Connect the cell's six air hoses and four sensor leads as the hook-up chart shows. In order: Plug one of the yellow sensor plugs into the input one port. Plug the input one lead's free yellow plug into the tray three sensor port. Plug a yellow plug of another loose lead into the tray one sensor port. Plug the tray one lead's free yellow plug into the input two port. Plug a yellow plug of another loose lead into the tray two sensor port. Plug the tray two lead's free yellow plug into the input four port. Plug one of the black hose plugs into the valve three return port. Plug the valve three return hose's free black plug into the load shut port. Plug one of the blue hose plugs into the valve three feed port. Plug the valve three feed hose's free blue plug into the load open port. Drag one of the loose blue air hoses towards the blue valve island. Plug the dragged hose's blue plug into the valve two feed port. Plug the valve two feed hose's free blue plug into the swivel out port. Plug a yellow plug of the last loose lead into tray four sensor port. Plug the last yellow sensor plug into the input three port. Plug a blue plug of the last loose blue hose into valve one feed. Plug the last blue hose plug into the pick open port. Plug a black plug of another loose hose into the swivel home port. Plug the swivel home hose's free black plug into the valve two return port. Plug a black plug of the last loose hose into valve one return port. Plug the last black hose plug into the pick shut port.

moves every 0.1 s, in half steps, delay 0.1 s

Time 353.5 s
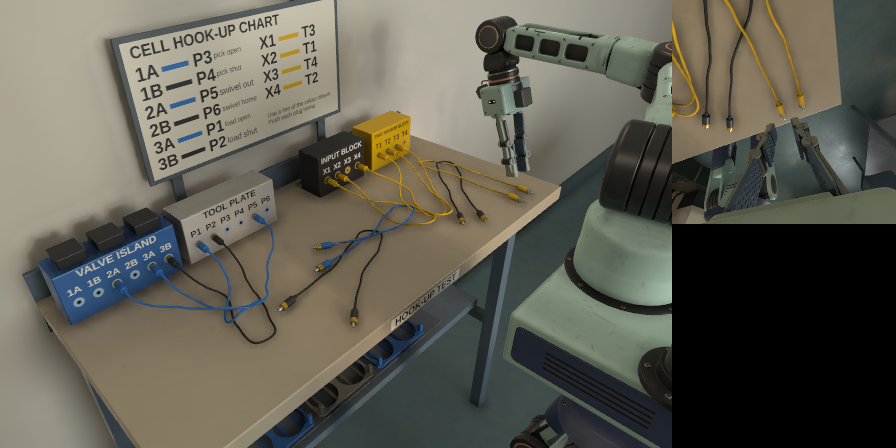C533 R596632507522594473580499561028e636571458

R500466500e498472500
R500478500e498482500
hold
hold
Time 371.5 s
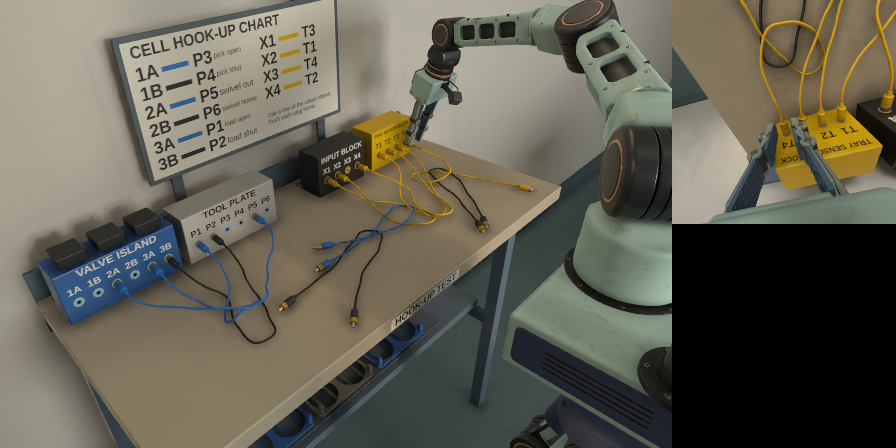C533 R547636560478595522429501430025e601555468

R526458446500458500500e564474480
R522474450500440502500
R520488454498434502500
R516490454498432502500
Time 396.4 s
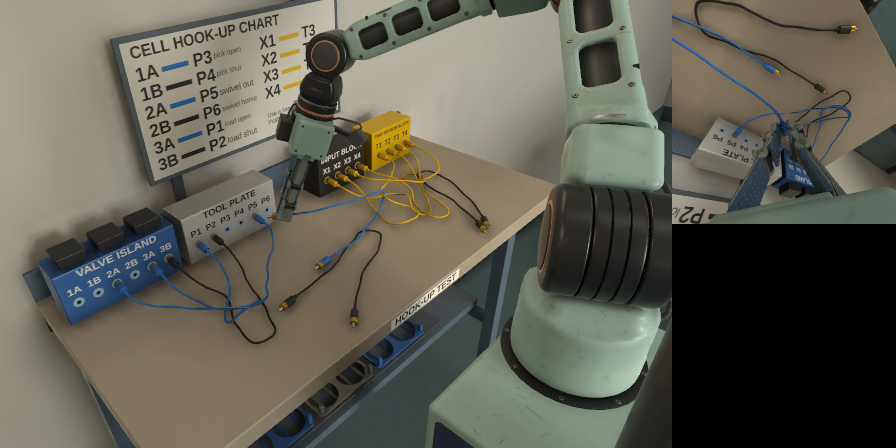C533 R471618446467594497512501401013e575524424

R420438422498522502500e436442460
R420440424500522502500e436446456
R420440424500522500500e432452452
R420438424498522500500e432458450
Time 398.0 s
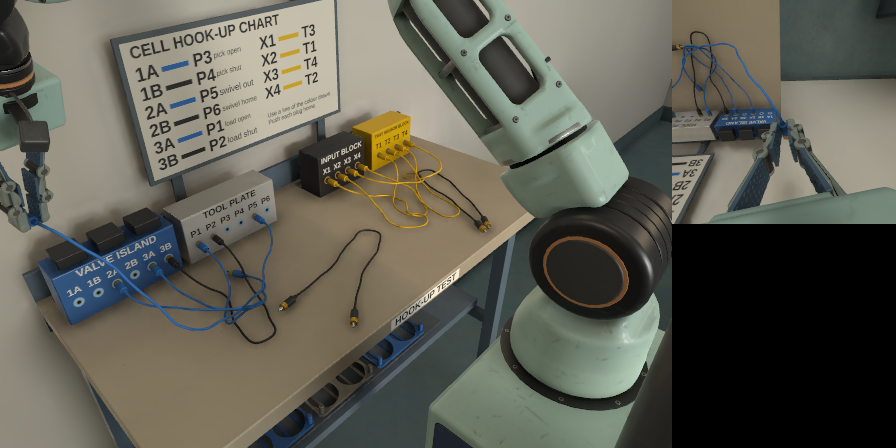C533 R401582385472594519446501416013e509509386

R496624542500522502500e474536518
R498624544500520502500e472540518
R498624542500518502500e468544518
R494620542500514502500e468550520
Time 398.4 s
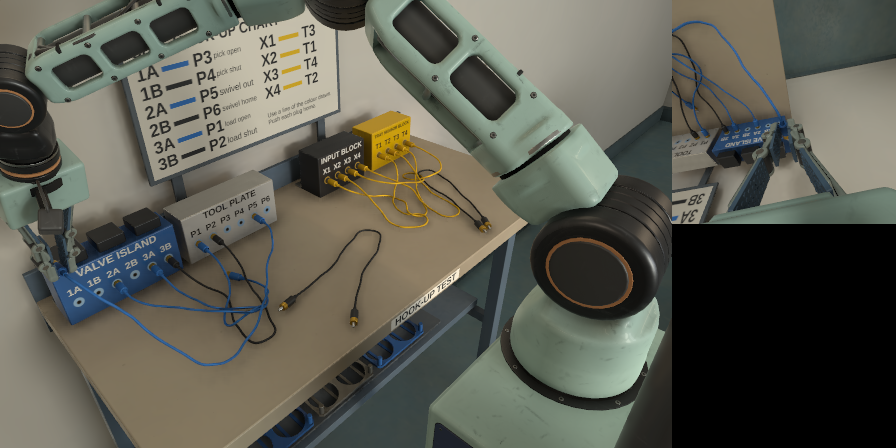C533 R399608394475594523433500426013e502517389

R492612540500508500500e468556520
R488600538500504500500e470556516
R484582534e474552512
R484564528e478546510
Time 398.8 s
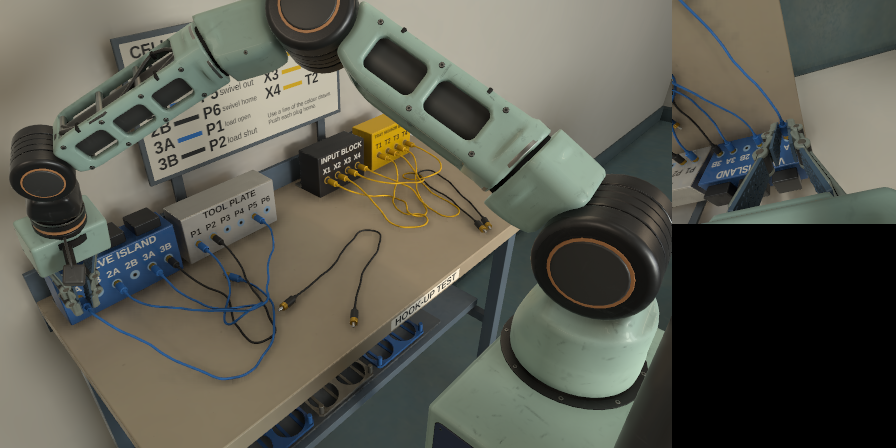C533 R397632402477594525428501430013e494529392

R486544522e484534506
R488528516e488524504
R494512506e494512502
R498506502e498504500
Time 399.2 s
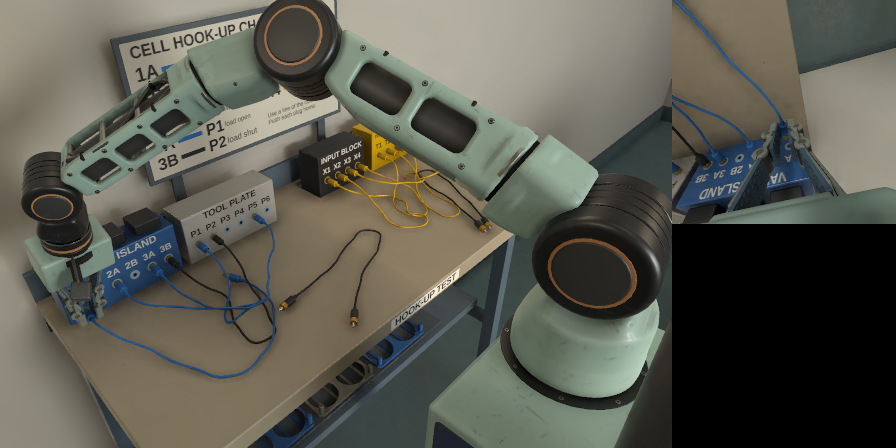C533 R394640406476594525428500430013e490537394

R500500500
hold
hold
R498500504
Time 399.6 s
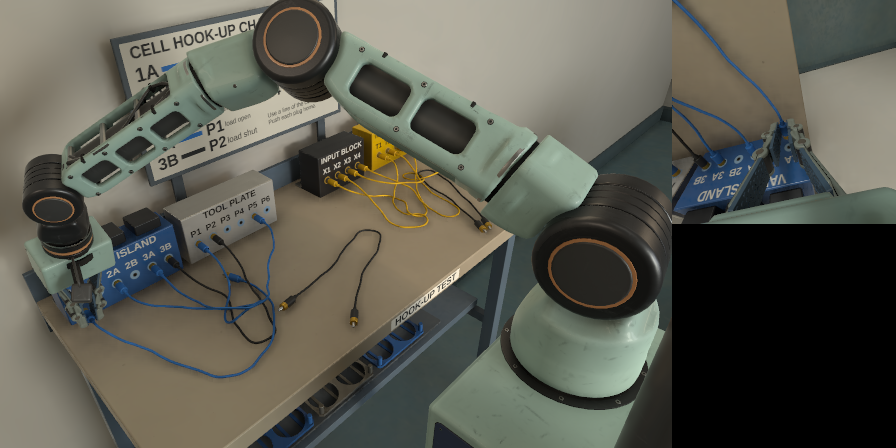C533 R394641406476594525429500430013e490538394

R494500508
R494500510
R492500510
R492502508
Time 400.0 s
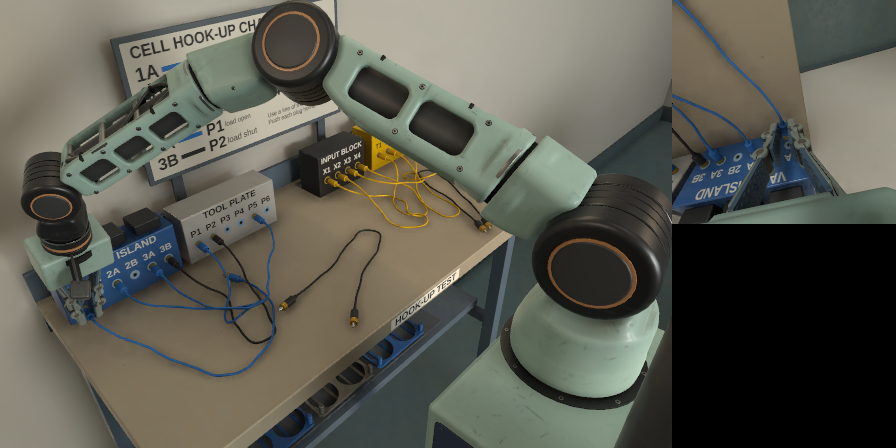C533 R393640408476594525428500430013e490539394

R492502508
R494500508
R492498508
R492498508
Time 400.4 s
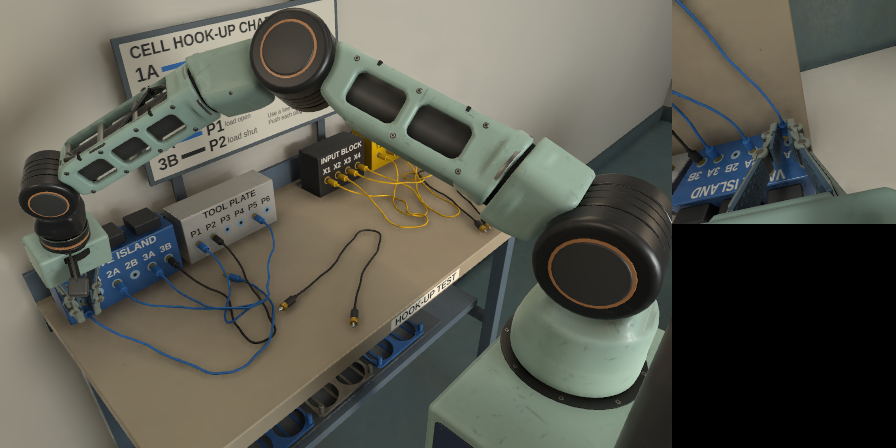C533 R391641410476594525428500430013e489541394

R492500508
R490502508502500502500
R488502510
R486502512
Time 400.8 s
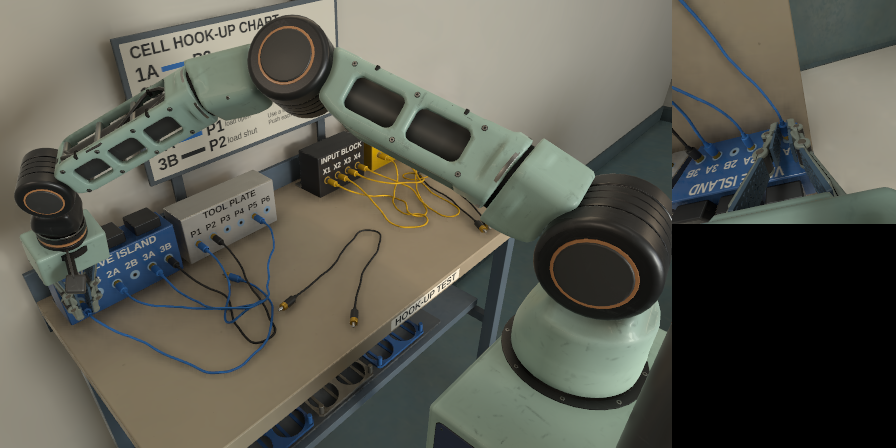C533 R390641411477594525428501430013e488543394

R484502516
R482502516
R482502518
R482502518
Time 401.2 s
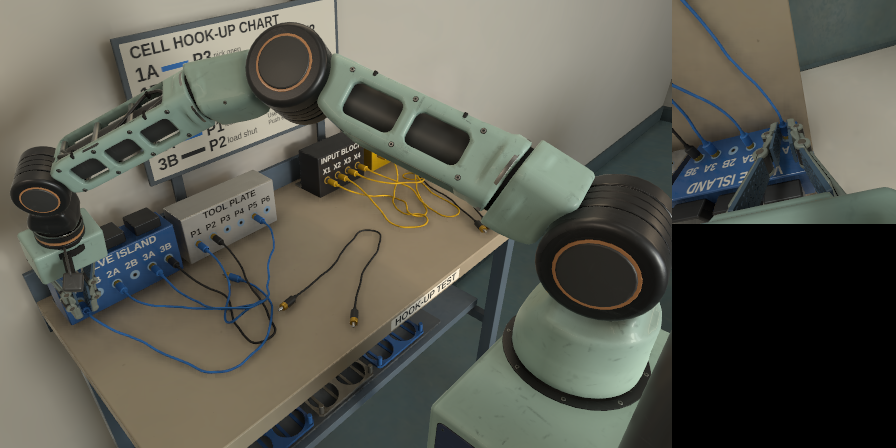C533 R389641412478594525428501431013e487544393

R484500516
R482500518
R480500518
R478500520
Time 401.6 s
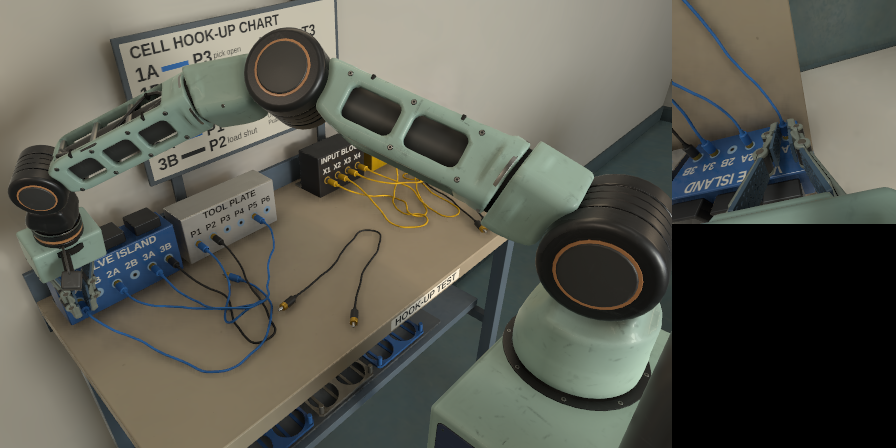C533 R389641412478595524428501430013e487546393

R496504502500500500500
R498502502502500504500
hold
R496502504
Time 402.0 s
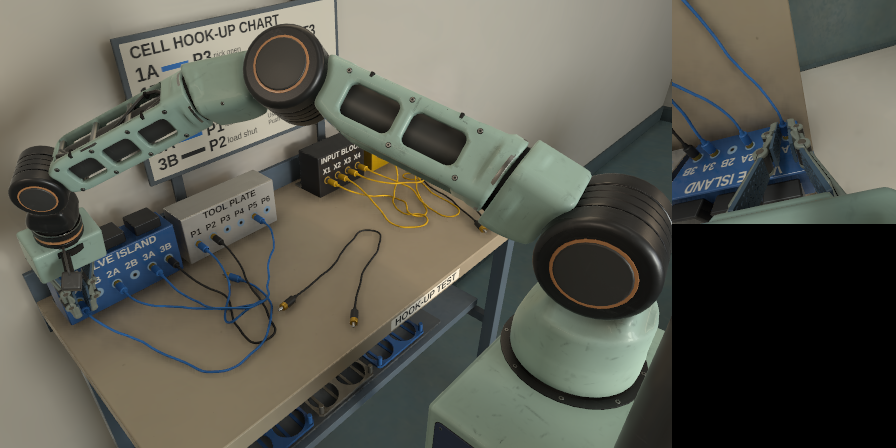C533 R389641412478594525428501431013e487545393

hold
hold
R498500502502500504500
R500500502
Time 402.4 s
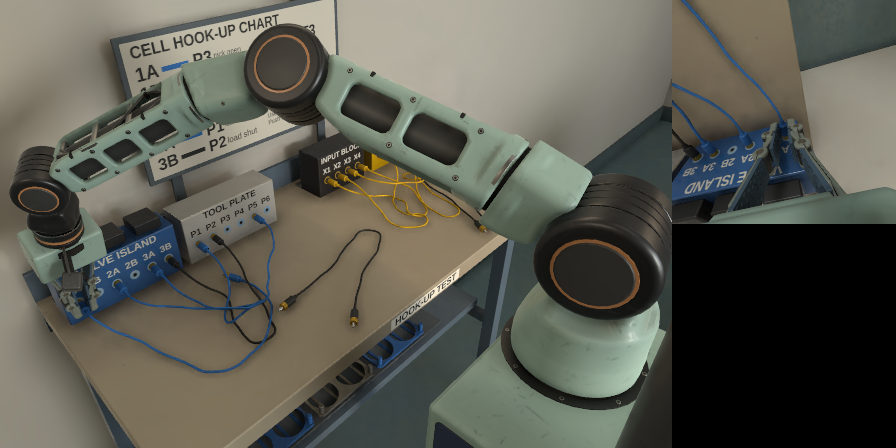C533 R389641412478594525428501431013e487545393

hold
hold
R500498502500500500512
hold
R500500500
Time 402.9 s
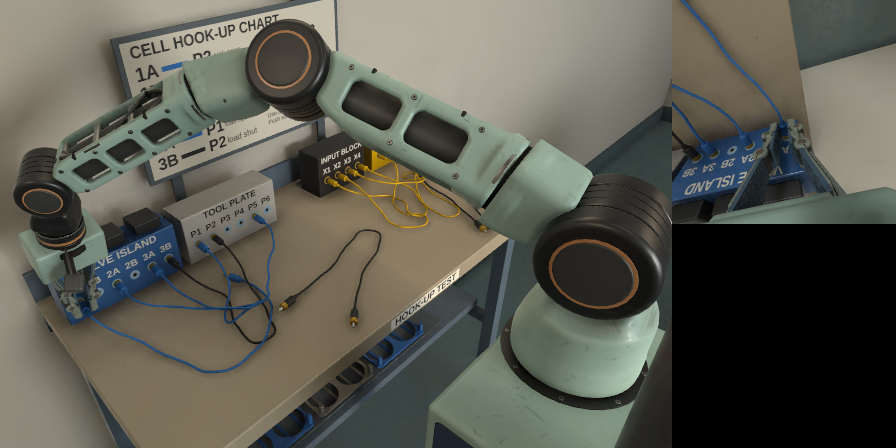C533 R389641412477594525428501430013e488543393

hold
R502492496
R506474494
R520458490
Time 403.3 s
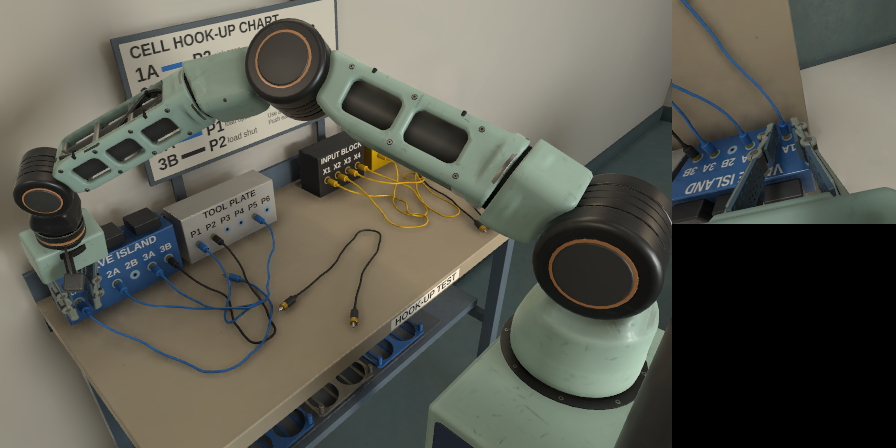C533 R389640412476594525428501430025e488543393

R542450486500504500500
R570452484498516498503
R598464484496532494500
R614482486492544494500e550432496
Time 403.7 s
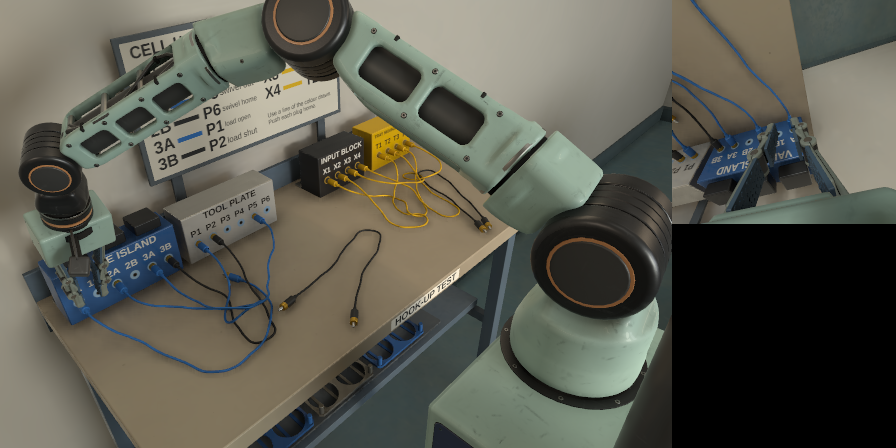C533 R398630409477594526425500434025e495529393

R622496488490552494500e550440498
R626502490490556494500e548446494
R622504490490556494500e544452492
R620506490490556494500e546454490
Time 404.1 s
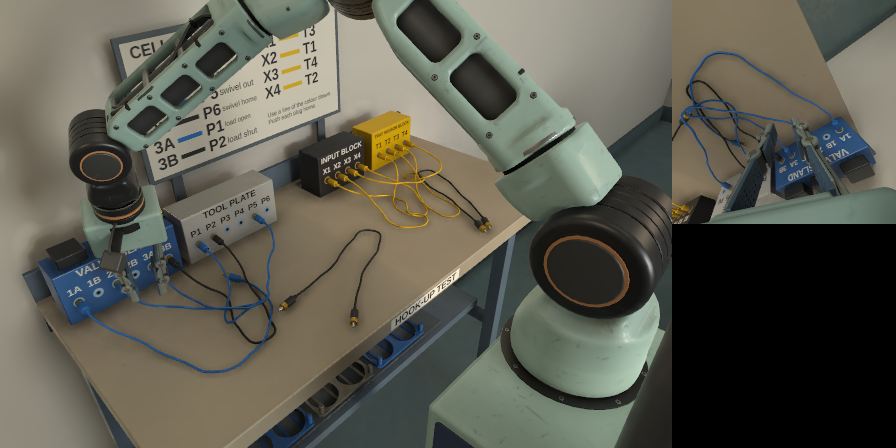C533 R424628406489596527406499466028e506515392

R620504488490554496500e548456490
R614506488490552496500
R604512492490548498500
R586518494492538498500
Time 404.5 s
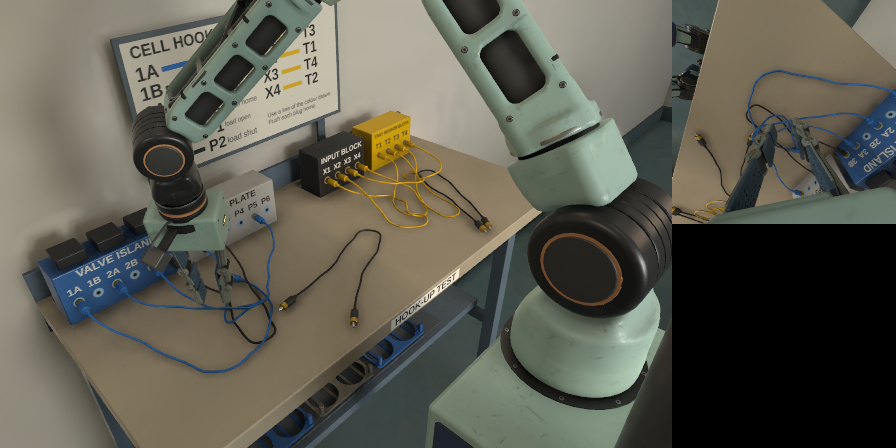C533 R450629403500598522400499506028e517504389

R568526494496526498500
R542528496498514498500
R520530496
R506522498
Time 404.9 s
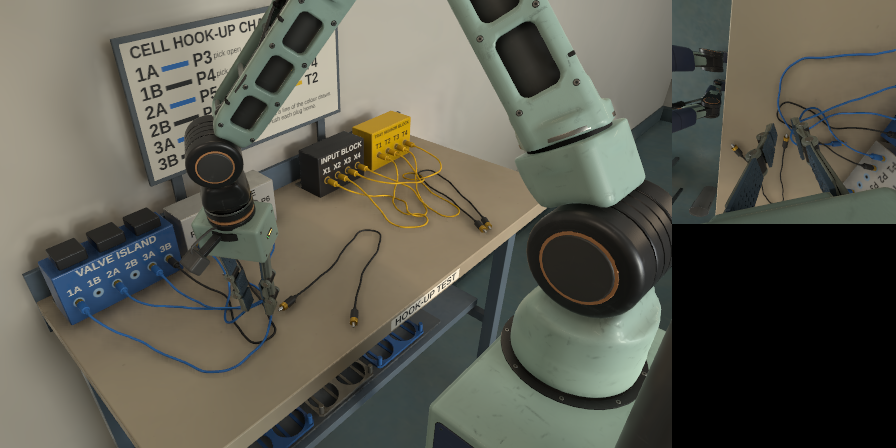C533 R465634402504598518403500526028e522501387

hold
hold
hold
hold
R498512504494496502487
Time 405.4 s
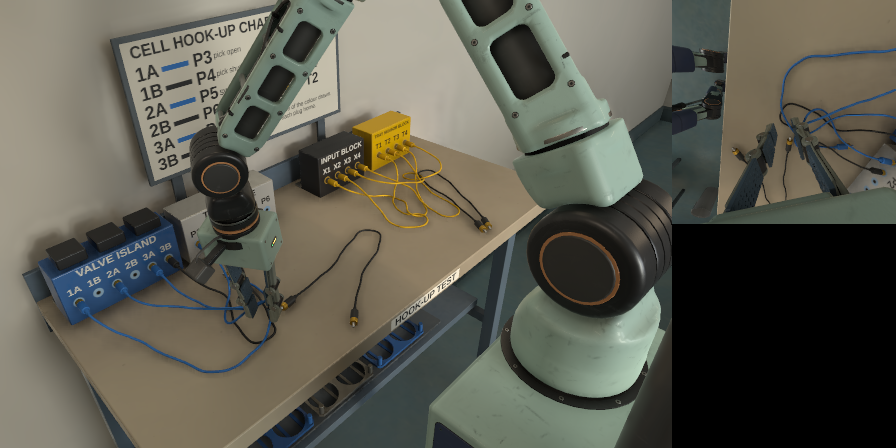C533 R466637402505598517404500526028e520502388

R498524510488488504500
R500532512484480504500
R500536510480476504500
R498534506486484502500e508532552
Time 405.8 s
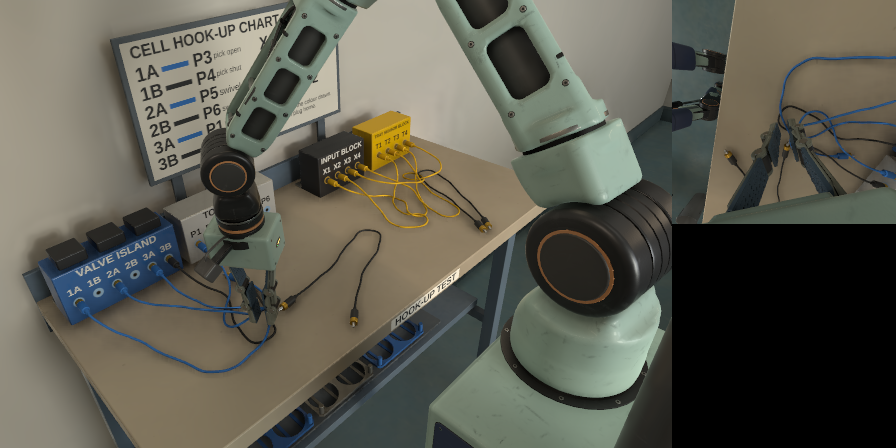C533 R465641404502599510402500518015e522505394

R500530504494494502500
R500522500
R502514500
R500508500
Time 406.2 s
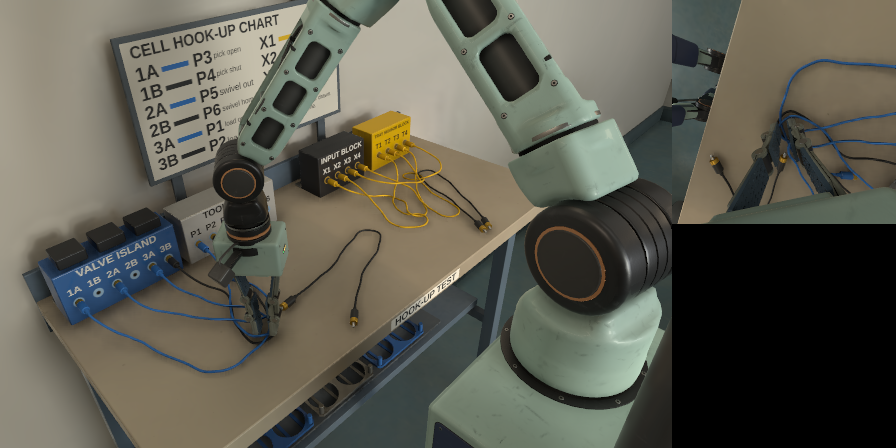C533 R465648404500600503401500510015e522510402

hold
hold
R502502500500500500485
hold
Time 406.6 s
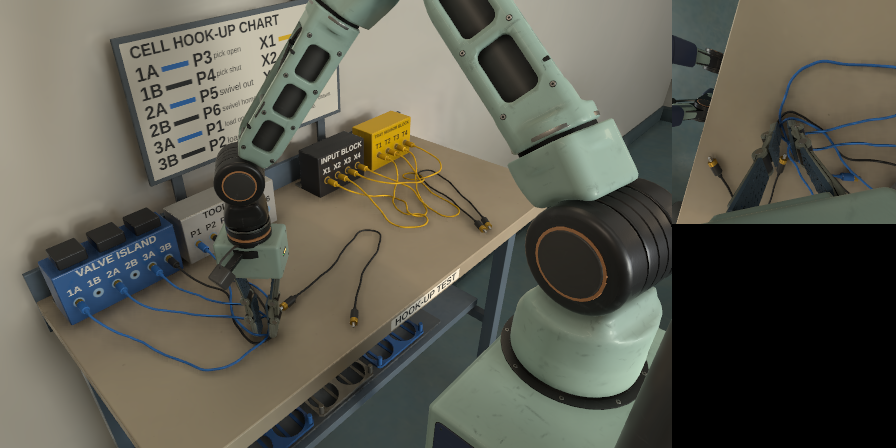C533 R465648404500600503401500510015e521511402

hold
hold
hold
hold
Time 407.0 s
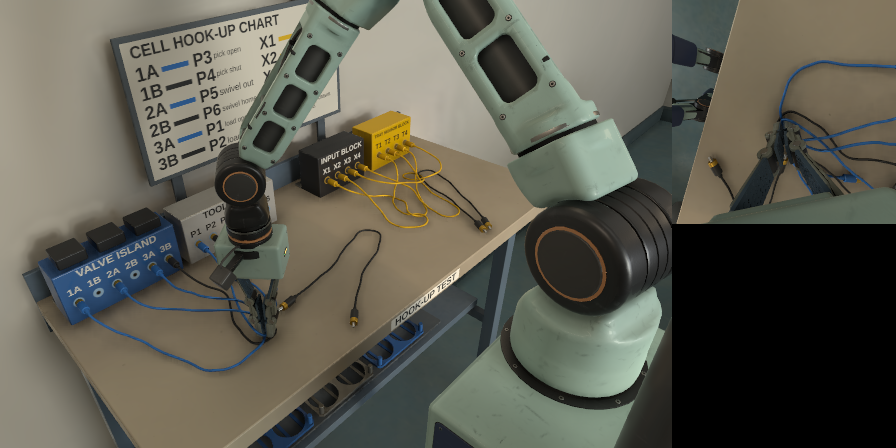C533 R466649405500600503401500510003e521511402

hold
hold
R500500500500500500513
hold
hold
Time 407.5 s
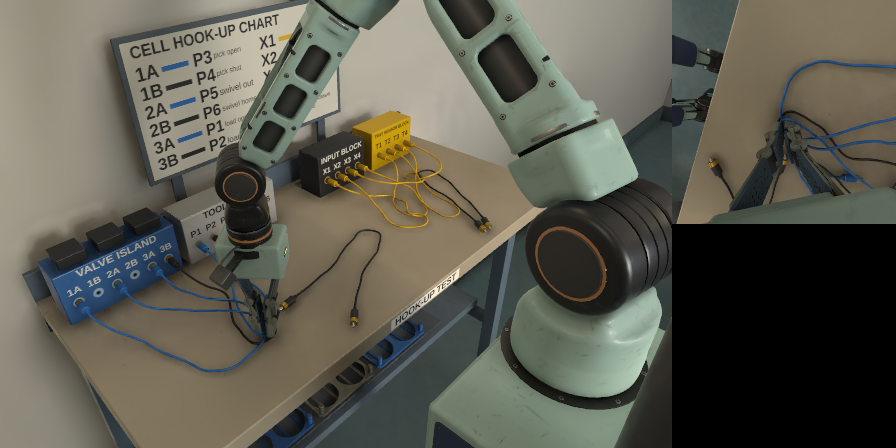C533 R466649404500600503401500511007e521511402

hold
R498494500
R498482500
R498466500502502500500
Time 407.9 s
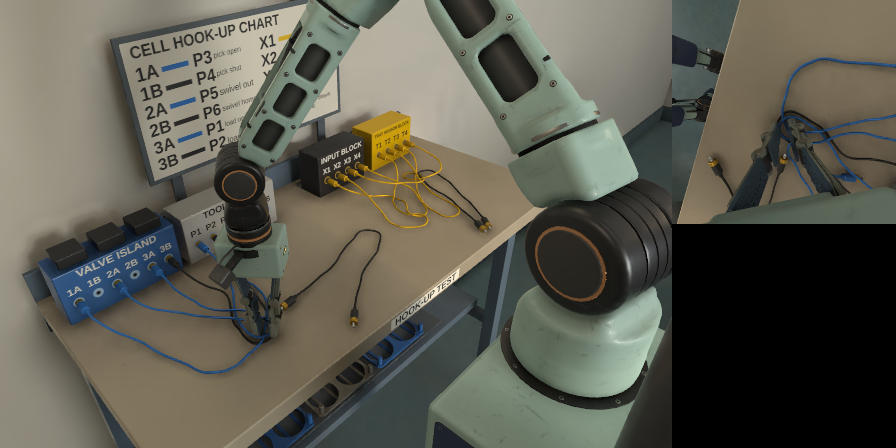C533 R465647404500600503401500510016e522510401

R498454496502508498500
R496454488504522498500
R492462478510542496500
R490476470512552496500e476484452
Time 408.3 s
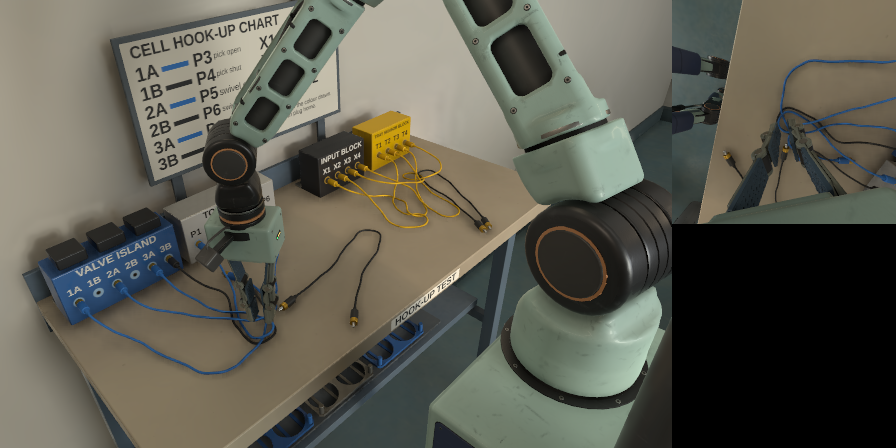C533 R465638403501600506403500523016e524505397

R488488468510550496500
R492496472508544494500
R490500474508536494500
R492504476506528496500
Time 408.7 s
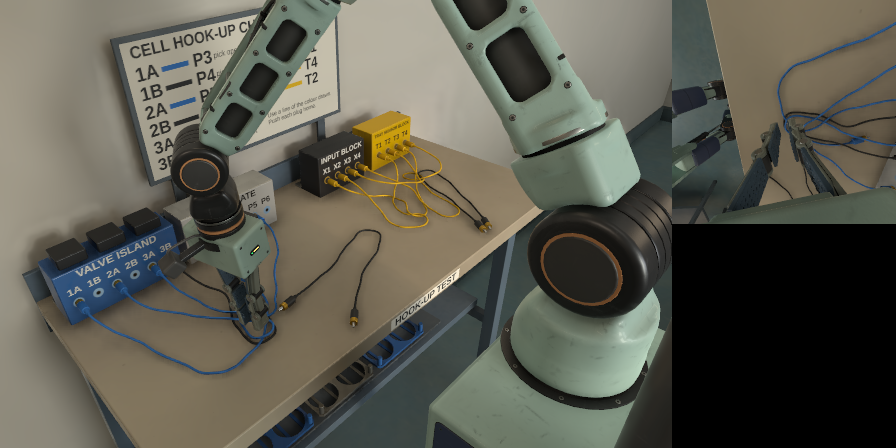C533 R462636396508599512417500556016e518503387

R496504480504518496500
R496502486502510498500
hold
hold
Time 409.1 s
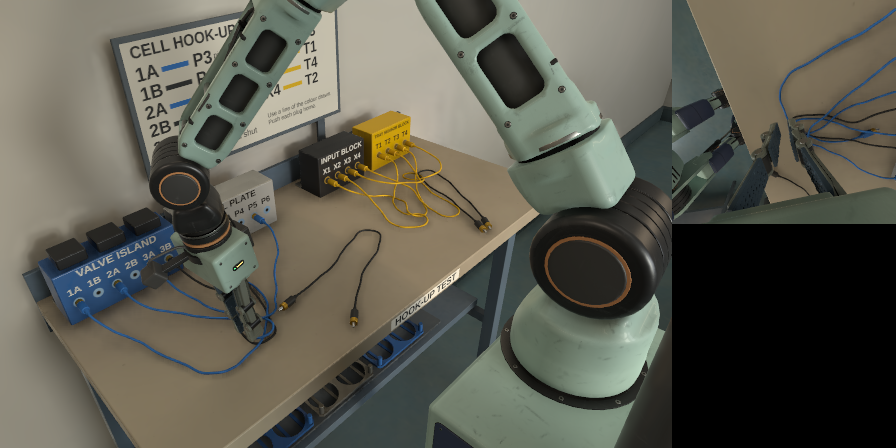C533 R461636392512598514425500566016e514504384

hold
R496514498500496500500
R492526498500494500500
R492538498498492500500
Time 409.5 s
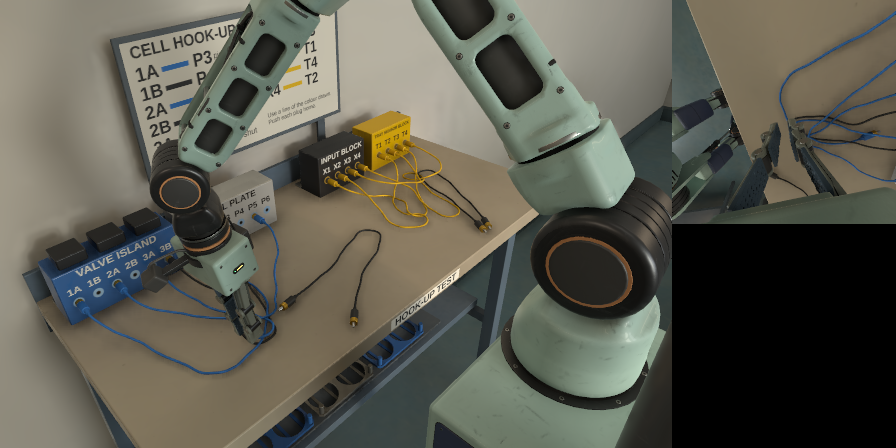C533 R461638392512598514423500564016e513505384

R492542498498490502500
R494538500500492502500
R496532500
R498522500500498500500
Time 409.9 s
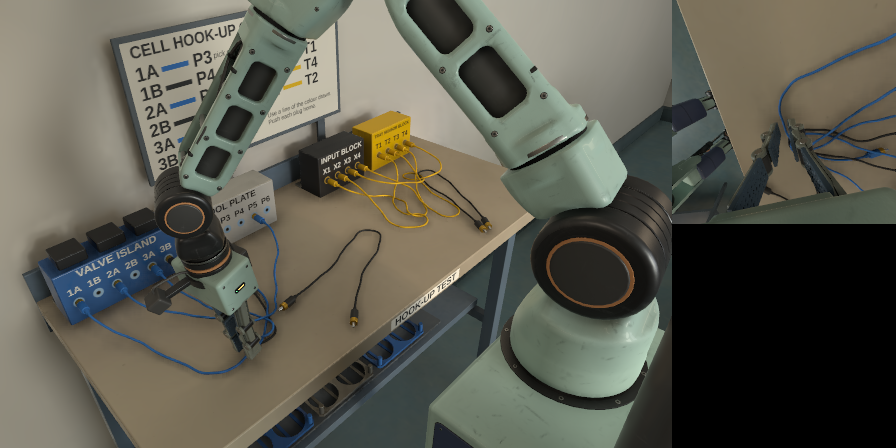C533 R459647392511598514420500560016e508509386

R500516498e492510508
R500508500e498506506
Re500502502
hold
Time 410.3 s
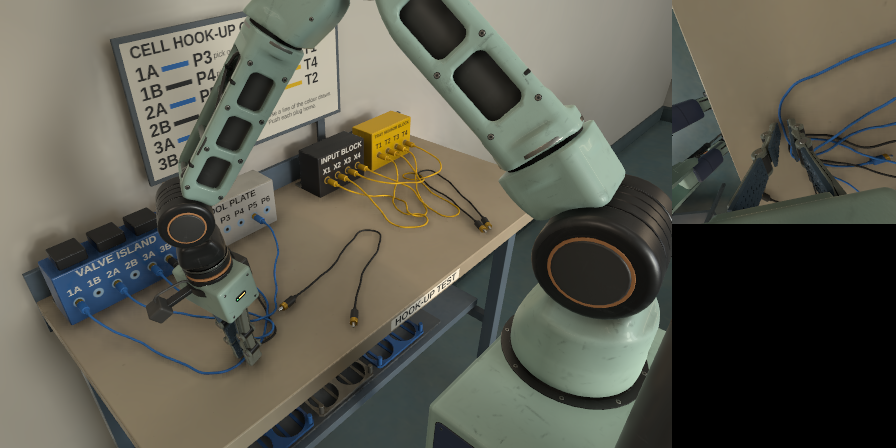C533 R459649392510598514419500559016e506512387

hold
R502502500500500500492
R502502500500500500492
R502502500500502498485
hold
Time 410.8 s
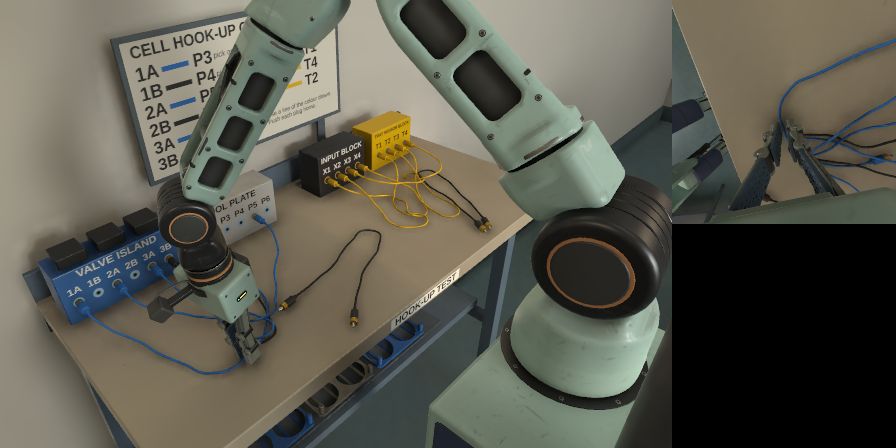C533 R459649392510599514419500559006e506511387

R500500500500500500500
hold
R500500500
hold
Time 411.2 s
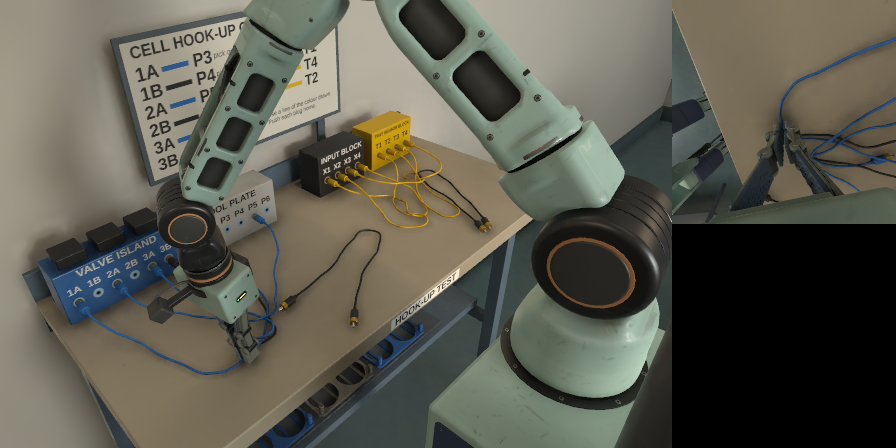C533 R459650392511598514420500560003e506512387

hold
R492500486
R484498470
R478496454
R472496444500502500500
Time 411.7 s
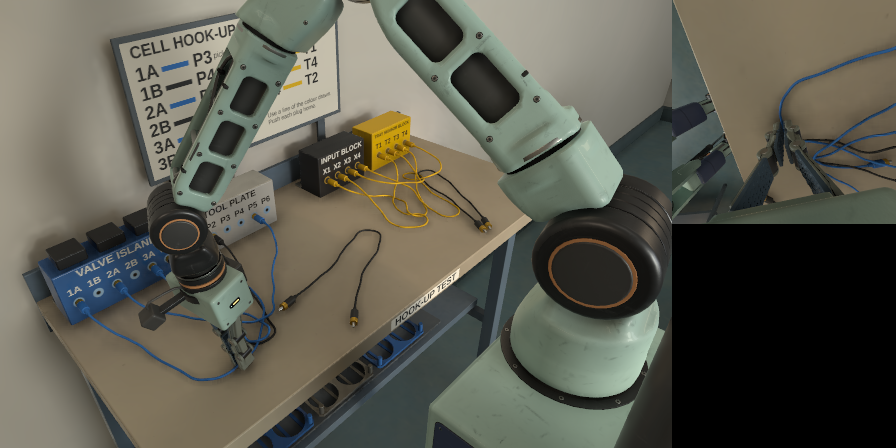C533 R457649388511598514420500560003e505512385

R464496436
R460498434500504500500e474514474
R456498436e472518476
R454498440500504500500e470520474
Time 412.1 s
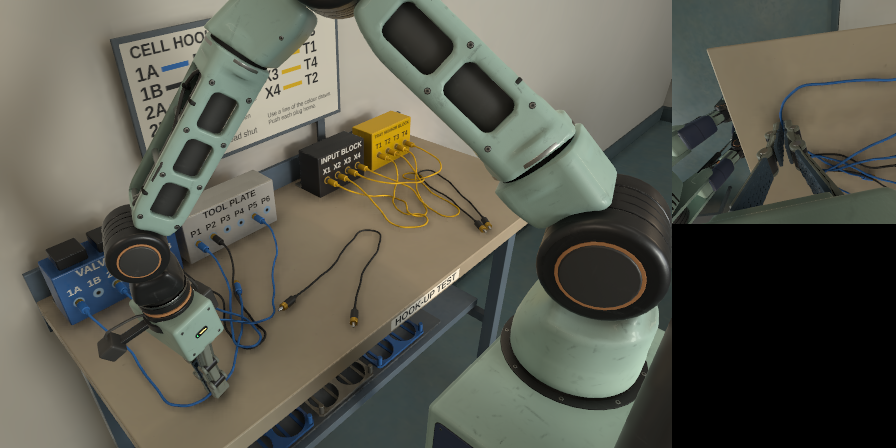C533 R449649374511598514421500562003e499514379

R452498444e470522474
R452502448500502502500e470524476
R458502456
R464500464500502502500
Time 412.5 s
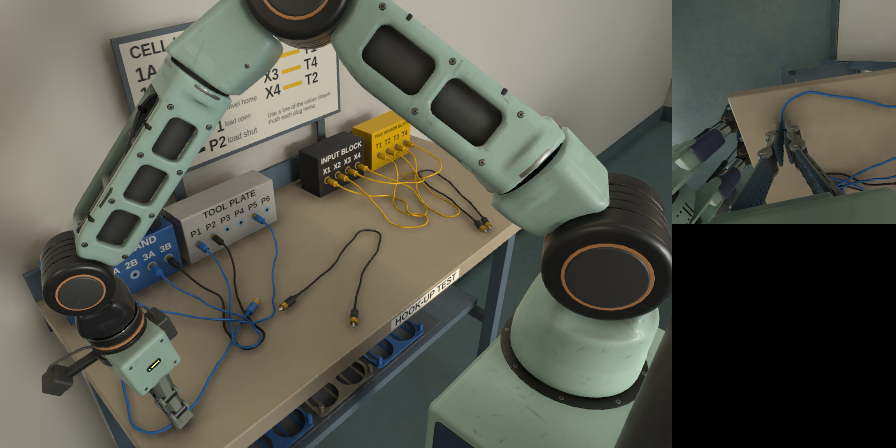C533 R438649362511598514422500563003e492519373

R474500474
R482502484
R490500490
R496500496498500500515
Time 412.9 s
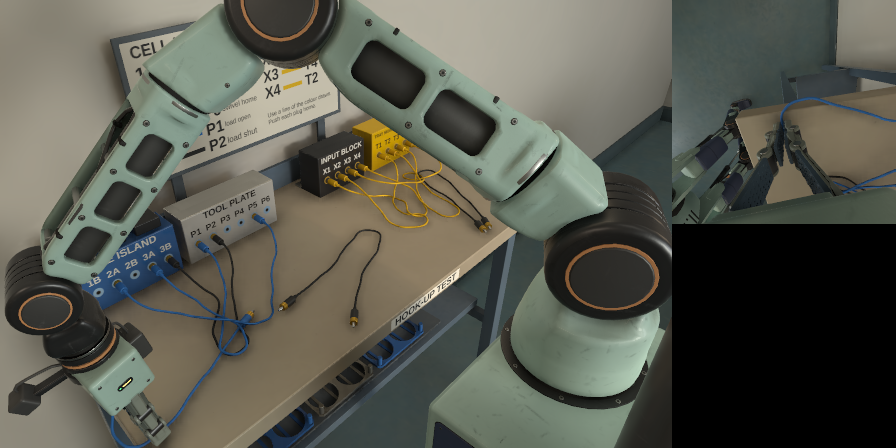C533 R433649357511598514423500564003e489522369

R500500500
R500500502500500500500
hold
R500498500500500500503
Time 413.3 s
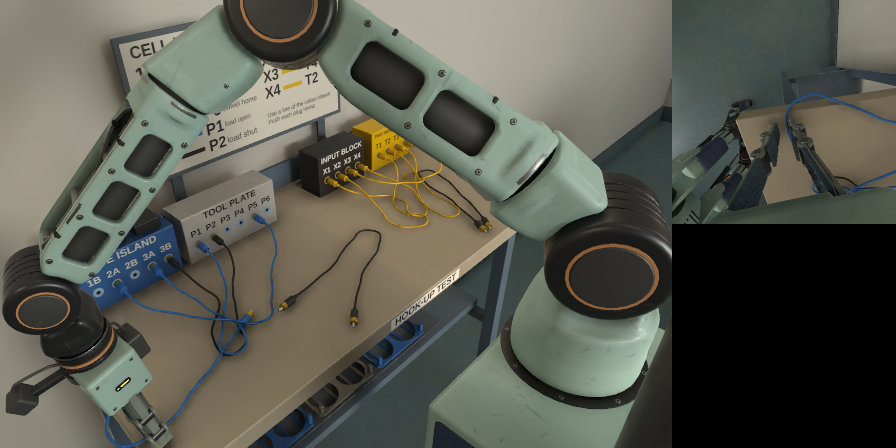C533 R433649357511598513423500564018e488523369

R502484502
R504468508
R512452524500498500500
R518446542500494500500
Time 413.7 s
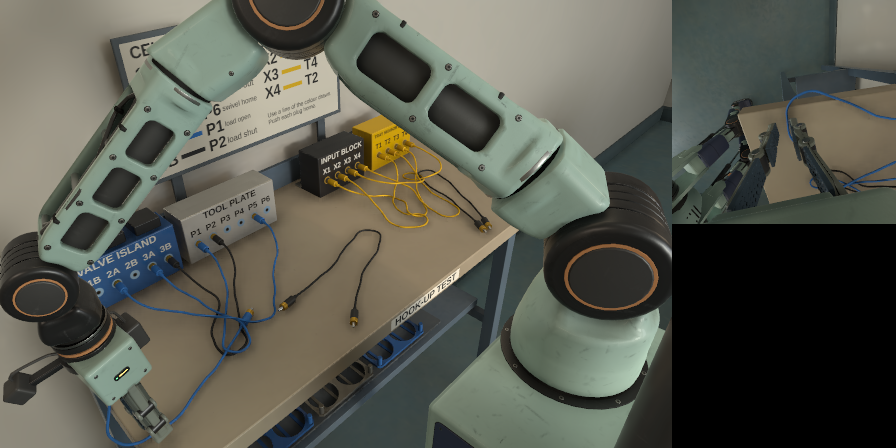C533 R434644358511599513423500564021e490520370

R530456566500486500500e546464536
R538470584500478498500e548468544
R540482590500478498500e546472542
R536492578500480500500e538480536
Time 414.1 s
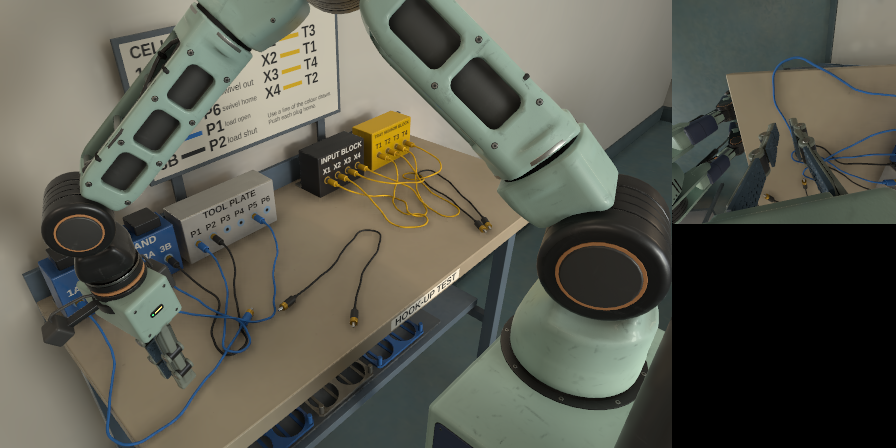C533 R441635374509598515416500554021e500512376

R530498564500484500500
R522498552500488500500
R518500538502494498500
R512500526502498498500
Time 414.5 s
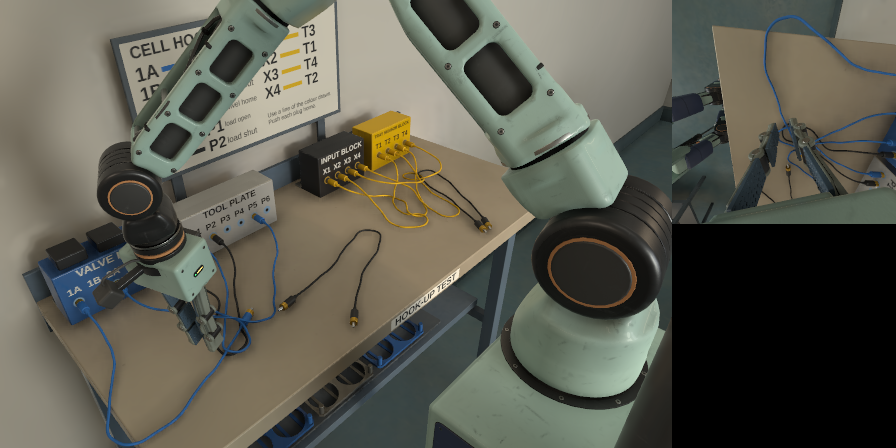C533 R447634387507599515410500544021e508508383

R506500512
R502500504
R500500500
hold
R500502498500500500495
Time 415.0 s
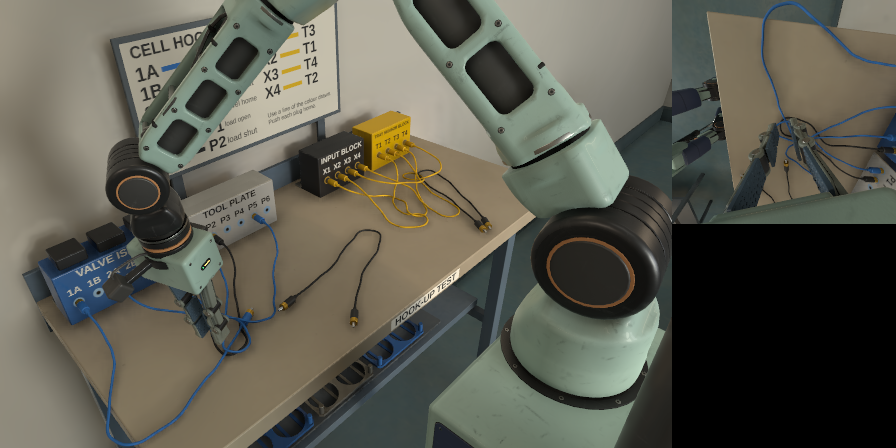C533 R448634389508598516410500544021e509508384

R498514494
R496528488
R494538484
R496546484
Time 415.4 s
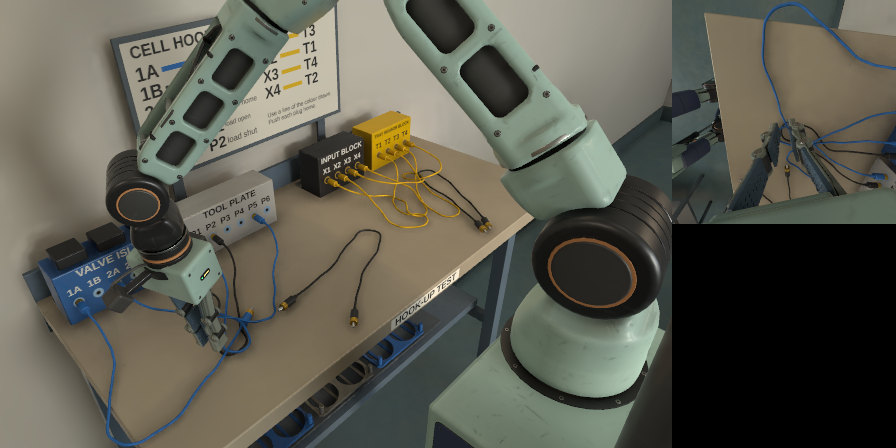C533 R447638387508598516410500544016e507509384

R498544488
R498540492e480522506
R498528498
R500520500
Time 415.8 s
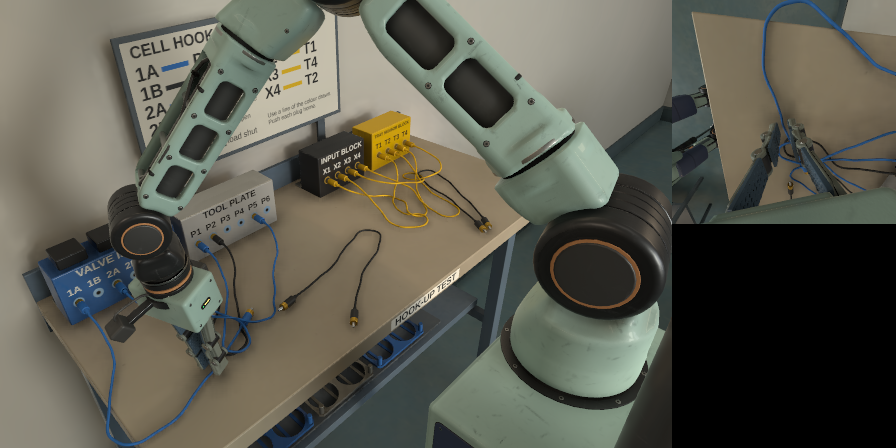C533 R447648385508598516410500544016e501514384

R500510500
hold
hold
R500502500500500500492
